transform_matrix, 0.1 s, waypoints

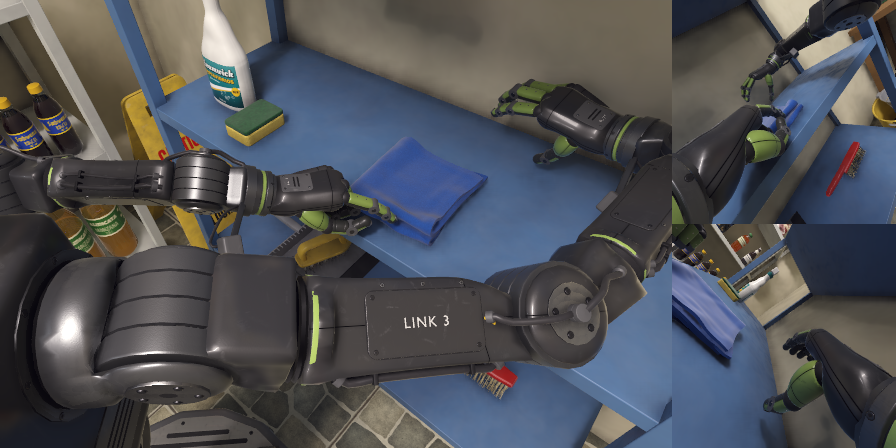R 409 -644 516, 66 24 -72, 47 62 63, 85, tips 15 -3 124, 21 97 125, 4 97 125, -13 97 122, -27 94 107. L 288 -371 456, 6 -48 -88, -12 87 -48, 0, tips 33 -78 95, 29 -107 122, 5 -40 64, -10 -38 58, -22 -37 55. Camera -131 -346 938, 67 0 -74, -6 -100 -5
right matrix: -0.594 0.467 0.656 0.409 0.749 0.619 0.237 -0.644 -0.295 0.632 -0.717 0.516; gripper: 0.085; thumb: 0.015 -0.003 0.124; index: 0.021 0.097 0.125; middle: 0.004 0.097 0.125; ring: -0.013 0.097 0.122; little: -0.027 0.094 0.107
left matrix: -0.991 -0.118 0.060 0.288 -0.133 0.867 -0.480 -0.371 0.005 -0.484 -0.875 0.456; gripper: 0.000; thumb: 0.033 -0.078 0.095; index: 0.029 -0.107 0.122; middle: 0.005 -0.040 0.064; ring: -0.010 -0.038 0.058; little: -0.022 -0.037 0.055

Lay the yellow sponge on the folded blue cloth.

right matrix: -0.685 0.589 0.429 0.421 0.712 0.666 0.222 -0.567 -0.155 0.458 -0.875 0.545; index: 0.021 0.096 0.126; ring: -0.013 0.098 0.121; little: -0.028 0.097 0.106
left matrix: -0.980 -0.178 0.088 0.285 -0.198 0.874 -0.444 -0.320 0.002 -0.452 -0.892 0.499; thumb: 0.033 -0.078 0.094; index: 0.029 -0.108 0.122; middle: 0.005 -0.040 0.065; ring: -0.010 -0.037 0.058; little: -0.022 -0.037 0.056
